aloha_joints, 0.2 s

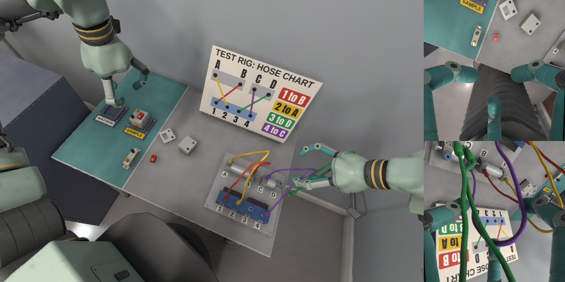R joints 91 38 -73 83 -99 102 88, 552 -118 285, -3 55 -84, -31 79 53, 71, tips 0 -44 146, 38 22 147, -38 22 146. L joints 138 66 -104 114 -113 139 -20, 354 352 378, 0 -1 -100, 95 -31 0, 44, tips 0 31 133, 26 -15 133, -26 -15 133. Torso joints 384. Base. Camera 223 -6 765, 41 25 -88, 65 -76 9
[2.401, 1.144, -1.814, 1.986, -1.974, 2.429, -0.352, 0.31, 0.000, 0.031, 0.133, 0.026, -0.015, 0.133, -0.026, -0.015, 0.133, 1.590, 0.655, -1.269, 1.456, -1.733, 1.772, 1.544, 0.50, 0.000, -0.044, 0.146, 0.038, 0.022, 0.147, -0.038, 0.022, 0.146, 0.384, 0.000, 0.000, 0.000]

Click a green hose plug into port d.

[2.401, 1.144, -1.814, 1.986, -1.974, 2.429, -0.352, 0.31, 0.000, 0.031, 0.133, 0.026, -0.015, 0.132, -0.026, -0.015, 0.133, 1.615, 0.655, -1.263, 1.448, -1.725, 1.790, 1.548, 0.52, 0.000, -0.045, 0.146, 0.039, 0.022, 0.147, -0.039, 0.022, 0.146, 0.384, 0.000, 0.000, 0.000]
